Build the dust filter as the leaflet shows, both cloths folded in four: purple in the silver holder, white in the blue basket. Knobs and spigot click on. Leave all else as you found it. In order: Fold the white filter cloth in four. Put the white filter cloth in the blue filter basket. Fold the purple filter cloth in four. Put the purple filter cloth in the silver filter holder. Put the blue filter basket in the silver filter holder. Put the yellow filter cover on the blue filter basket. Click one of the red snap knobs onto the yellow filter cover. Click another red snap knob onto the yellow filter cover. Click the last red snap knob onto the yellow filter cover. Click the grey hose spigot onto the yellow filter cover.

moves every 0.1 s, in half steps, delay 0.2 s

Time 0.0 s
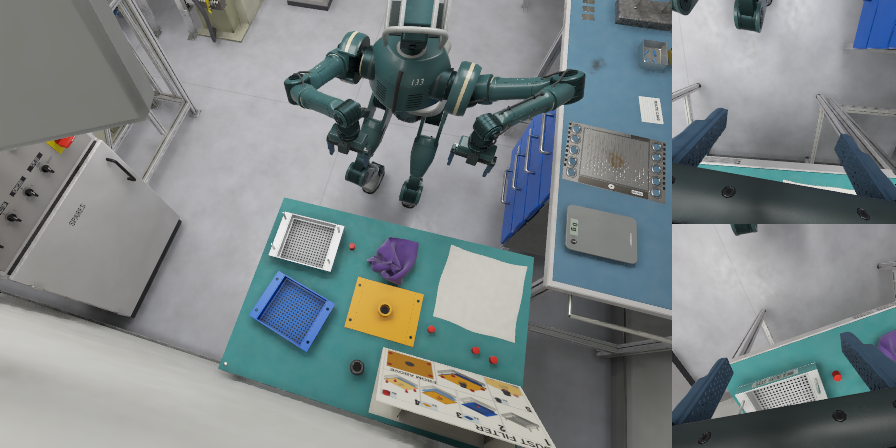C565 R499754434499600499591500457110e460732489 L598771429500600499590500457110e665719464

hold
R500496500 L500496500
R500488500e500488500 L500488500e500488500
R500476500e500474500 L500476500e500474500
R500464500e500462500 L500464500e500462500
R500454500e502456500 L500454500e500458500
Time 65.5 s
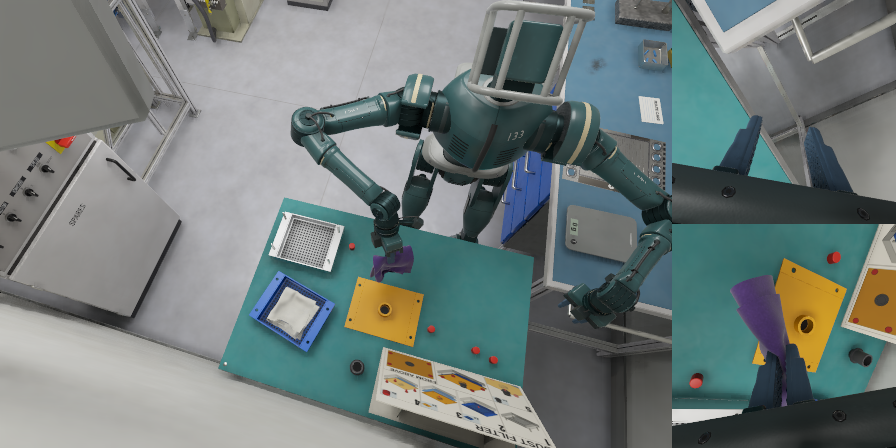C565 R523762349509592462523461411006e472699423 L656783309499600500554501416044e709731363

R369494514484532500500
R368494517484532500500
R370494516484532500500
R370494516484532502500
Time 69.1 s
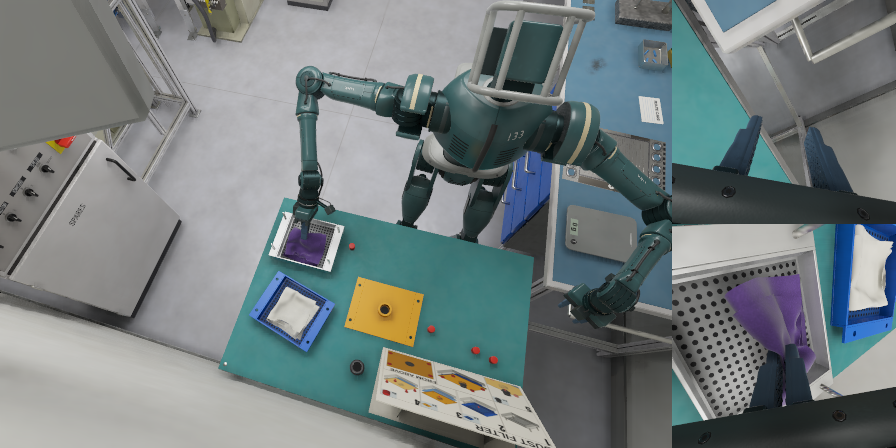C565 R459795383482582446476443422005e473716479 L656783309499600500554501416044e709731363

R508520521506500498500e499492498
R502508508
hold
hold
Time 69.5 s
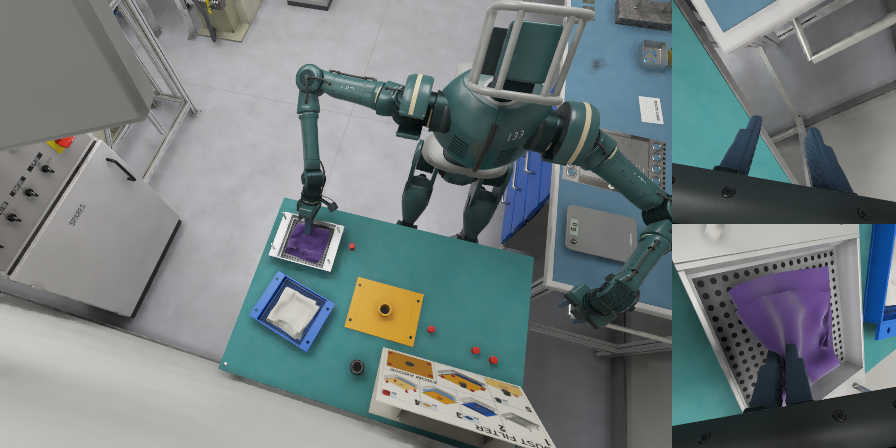C565 R461801389483585450475447419005e473715480 L656783309499600500554501416044e709731363

R500500500500500500525
hold
hold
hold
hold
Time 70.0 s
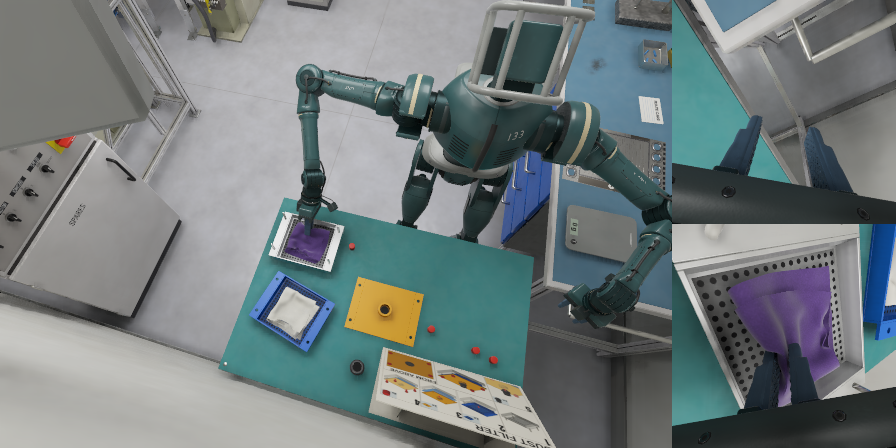C565 R461801389483585450475447419016e473715480 L656783309499600500554501416044e709731363

hold
R499498502
R501482512508500498500
R503460520517500495500
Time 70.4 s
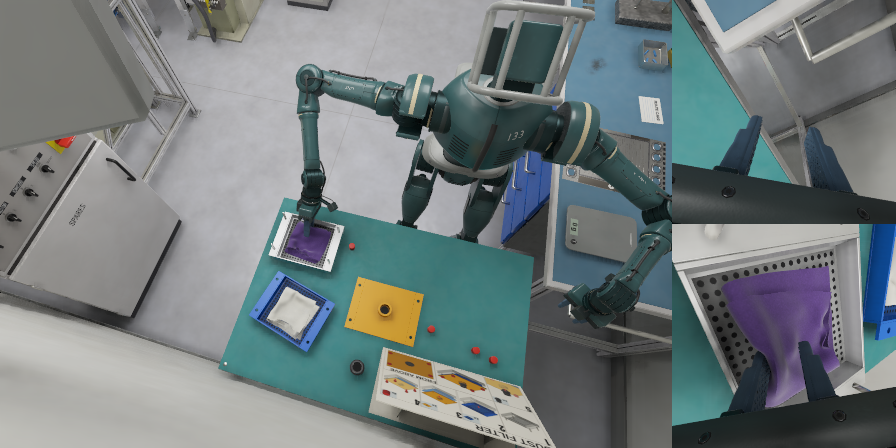C565 R461801389483585450475447419030e473715480 L656783309499600500554501416044e709731363

R503436518536500488500
R503422510554500484500
R500420492563500479500
R499430471563502479500
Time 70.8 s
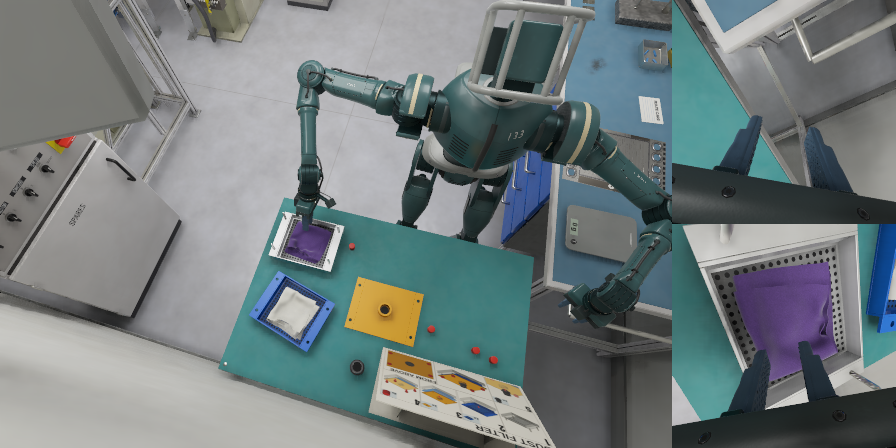C565 R461791392488593466472464411030e474714482 L656783309499600500554500416044e709731363

R499452434540508485500
R500478399517514495500
R498494383504516499500
R497500379500516500500e504490375 Le500500500
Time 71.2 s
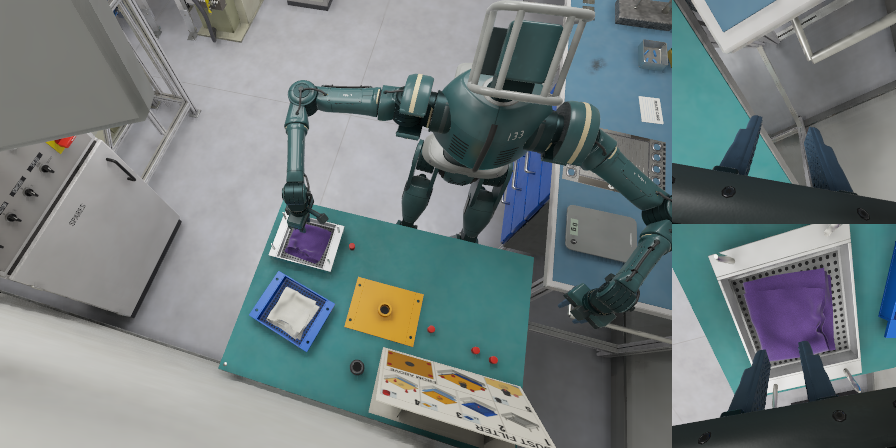C565 R461779383499600500466500406030e467713461 L656783309499600500554500416044e709731363

R496502377499518502500
R496502377499518502500
R496510385498518501500
R495520396498516501500
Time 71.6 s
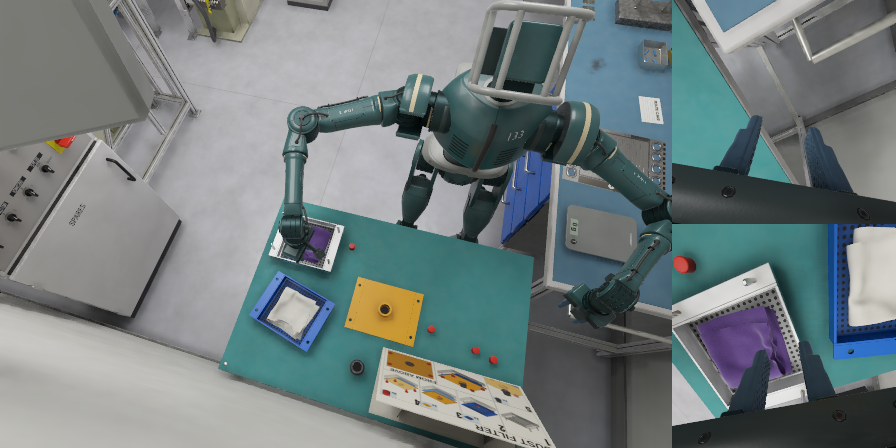C565 R460778358499600501455501411030e467711435 L656783309499600500554500416044e709731363

R497542428499510502500
R500560461
R496566486
R497556495
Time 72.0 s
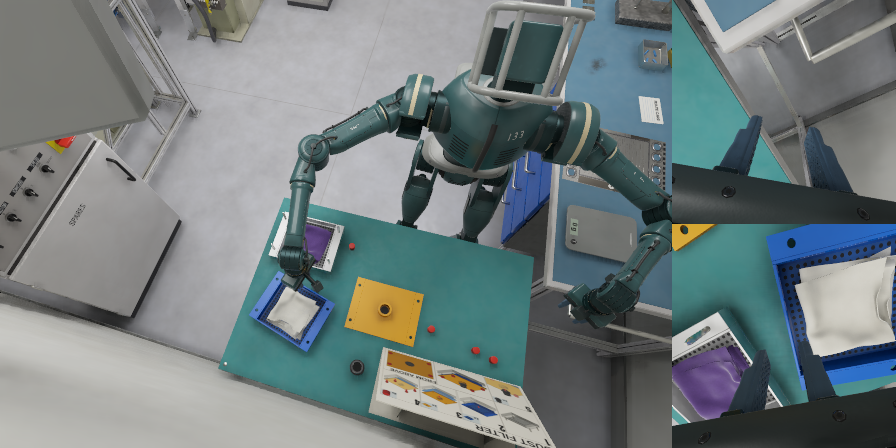C565 R460784340500600501447501415030e475714413 L656783309499600500554501416044e709731363

R498534499
hold
hold
hold
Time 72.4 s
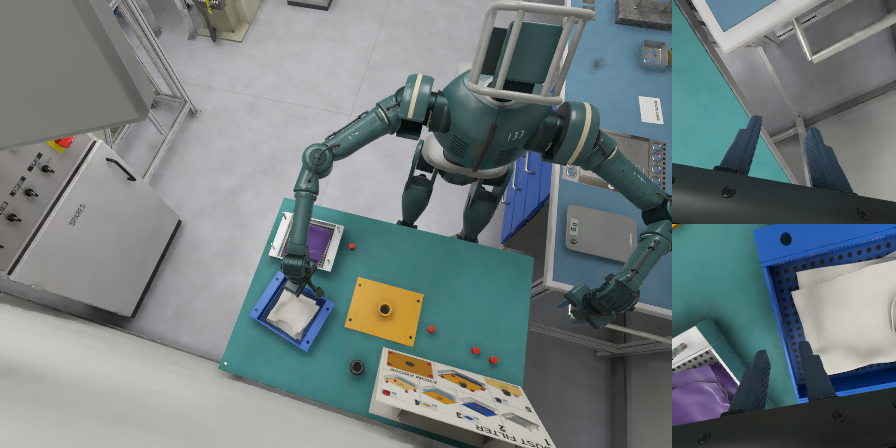C565 R459794339499600501447500415030e477720409 L656783309499600500554501416044e709731363

hold
R497520503500500500490
R493542506
R495552505
R498544501
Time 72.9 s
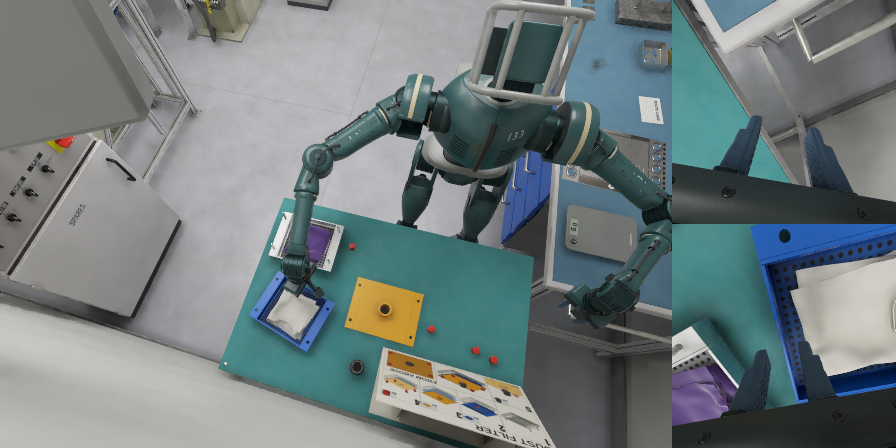C565 R459796340499600501447500415025e477720409 L656783309499600500554501416044e709731363

R500526500
R500510500
hold
hold
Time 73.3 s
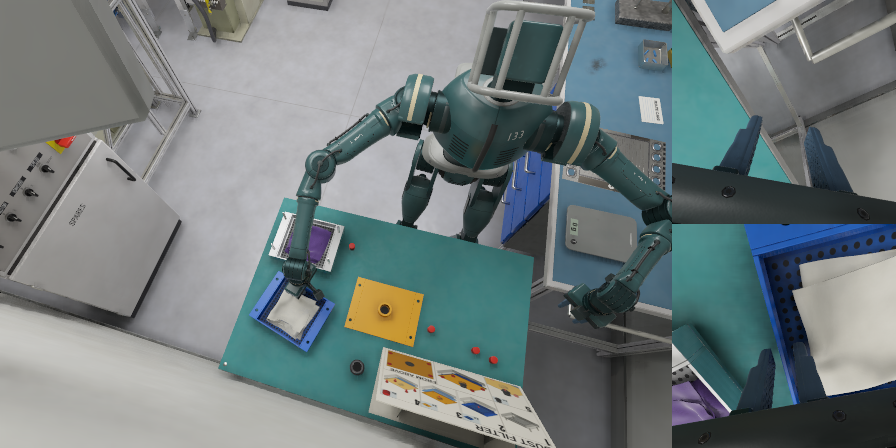C565 R458804340499600501447500415020e479725408 L656783309499600500554501416044e709731363

R500500500500500500480
hold
hold
hold
hold
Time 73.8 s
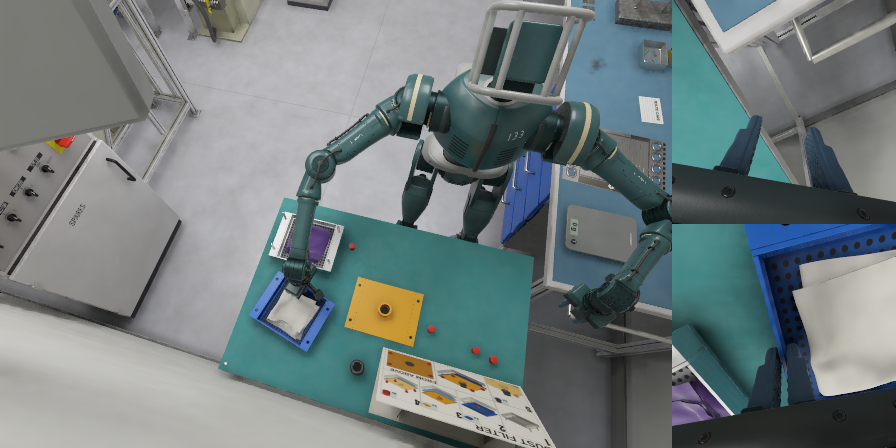C565 R458804340499600501447500415004e479725408 L656783309499600500554501416044e709731363

hold
R500484500
R500454500
R500416500
R502386506
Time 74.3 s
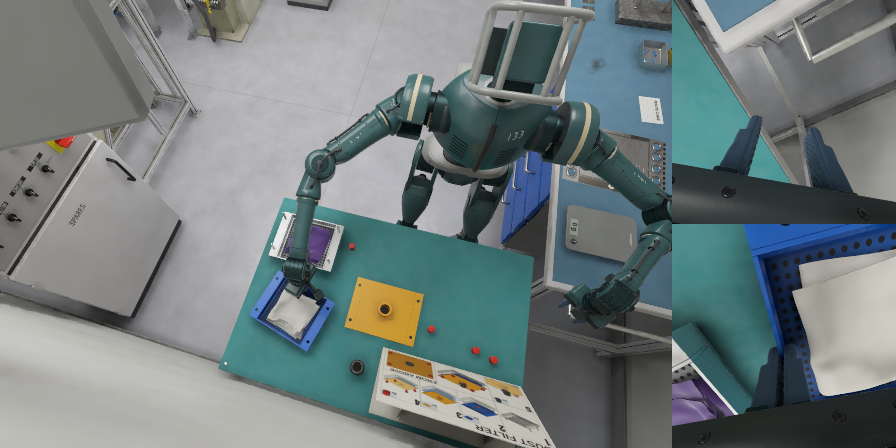C565 R458802340499600501447501415003e479724408 L656783309499600500554501416044e709731363

R504388530500498500500e470440549
R506412569500492500500
R509446605500486500500
R513476625498484499500
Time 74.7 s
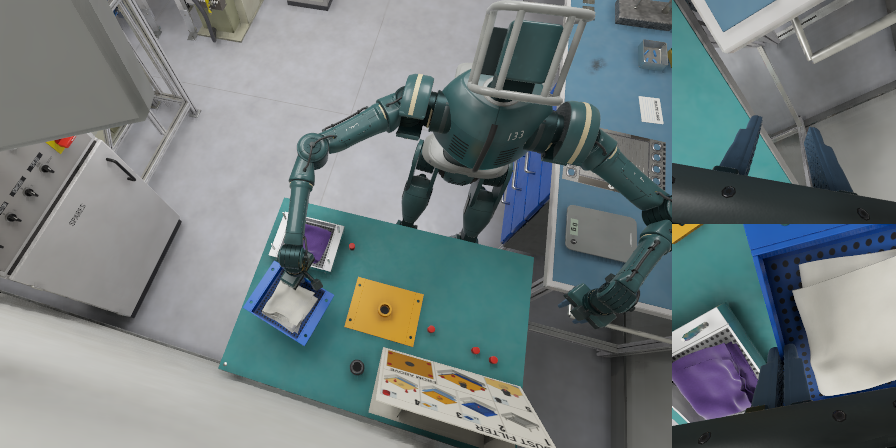C565 R459781344499600501448501414003e474714414 L656783309499600500554501416044e709731363

R514494631499484498500
R515500633500486500500
R515498633500486500500
R515496633500484500500
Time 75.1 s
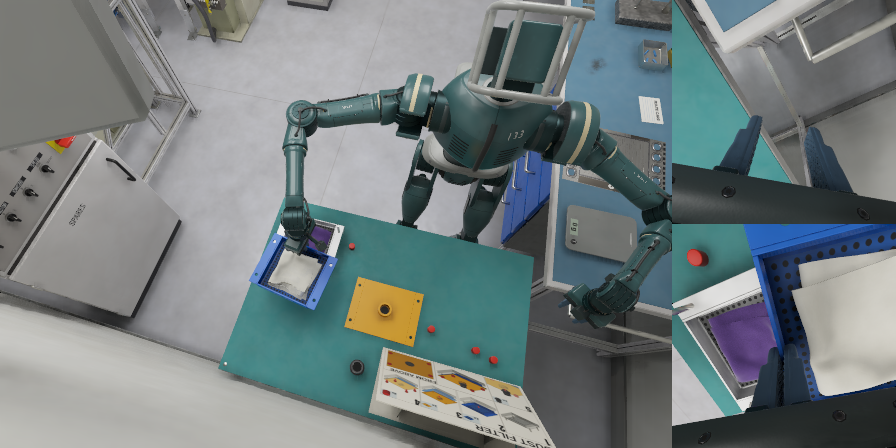C565 R462777370499600501458500409003e467711440 L656783309499600500554501416044e709731363

R511506619500486500500
R510526599500488500500
R507544566
R504556530500496500500
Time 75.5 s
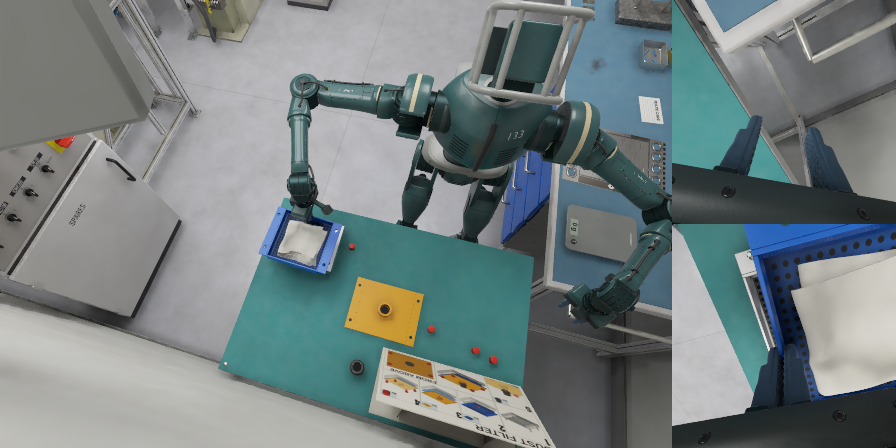C565 R464778395499600501468500405003e469713467 L656783309499600500554501416044e709731363

R500546506
R500524500
hold
hold
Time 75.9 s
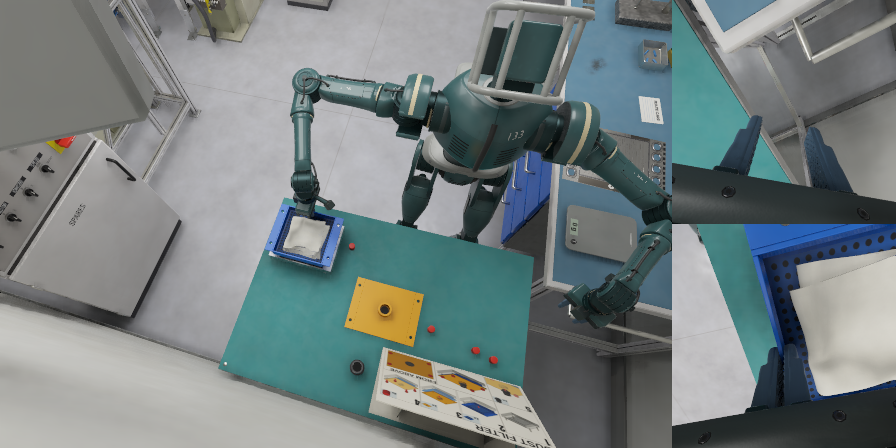C565 R465788401499600502470501404003e470713473 L656783309499600500554501416044e709731363

hold
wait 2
R500502500496500501500
R499506498
R500510500
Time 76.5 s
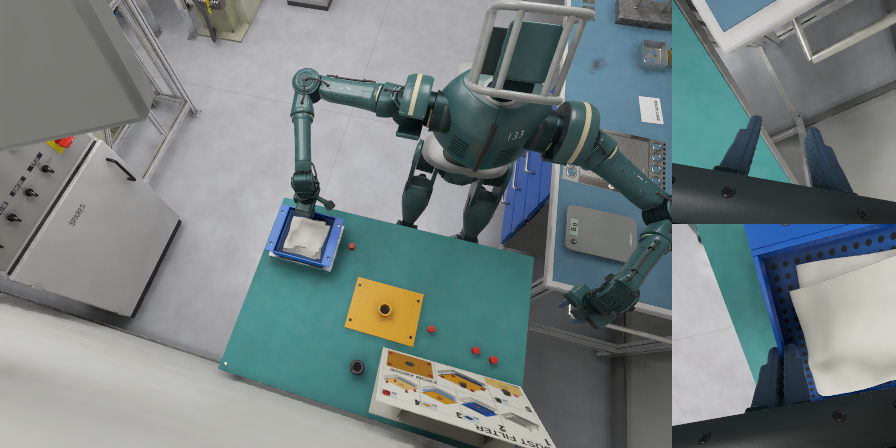C565 R465788402499600501470501405003e470713473 L656783309499600500554501416044e709731363

R499510498
R500510500
R500510500498500499500
R500510500
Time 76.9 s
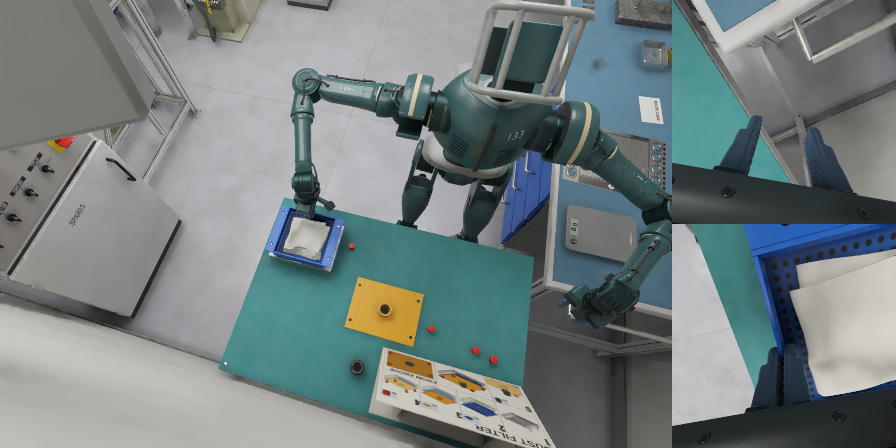C565 R465790402499600500470500404003e470713473 L656783309499600500554501416044e709731363

R500510500
R502510499
R502510499
R499508498
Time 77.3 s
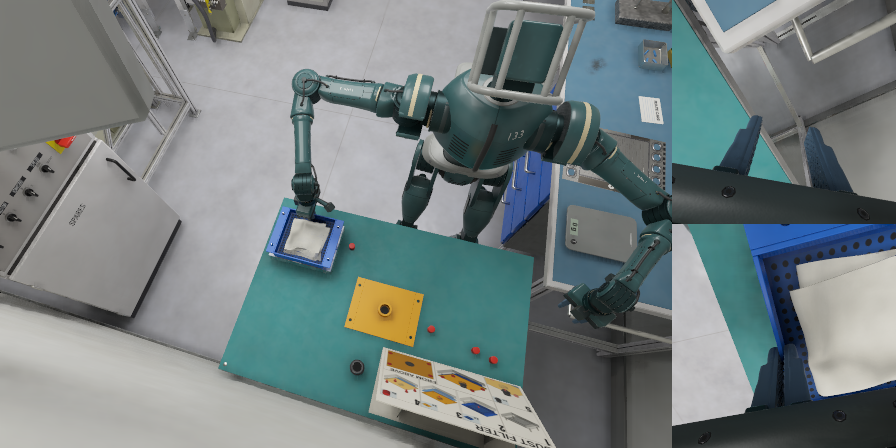C565 R465792402500600500470500405003e470713473 L656783309499600500554501416044e709731363

R500508500
R500510500
R502510499
hold
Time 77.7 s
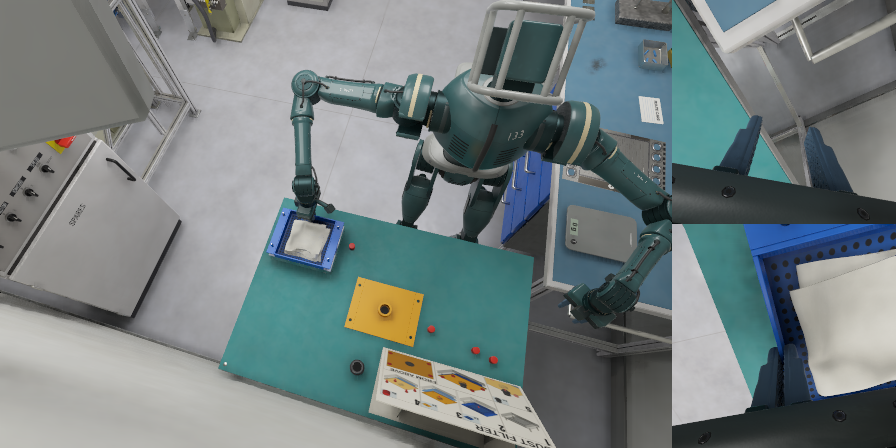C565 R465795401500600500470500404003e470713472 L656783309499600500554501416044e709731363

hold
R500500500498500501500
hold
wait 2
R500498500
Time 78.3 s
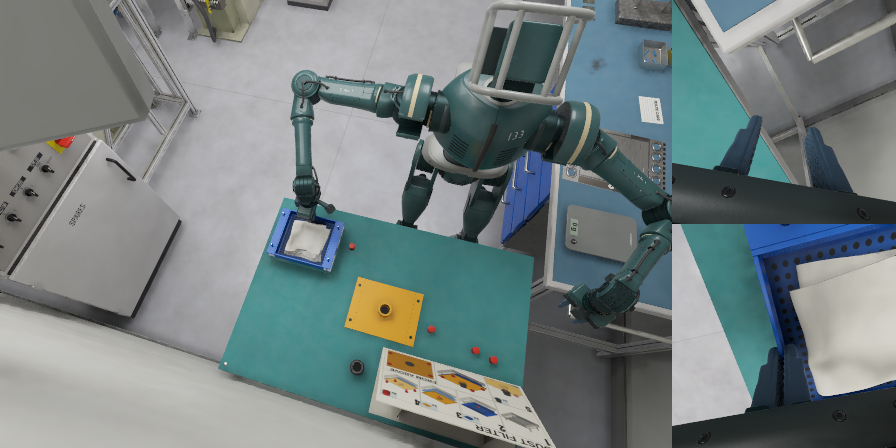C565 R465795401499600500470499405003e470713472 L656783309499600500554501416044e709731363

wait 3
R500500500500500500540
R500500500500500500540
R500500500500500500540
R500500500500500500540
R500500500500500500540
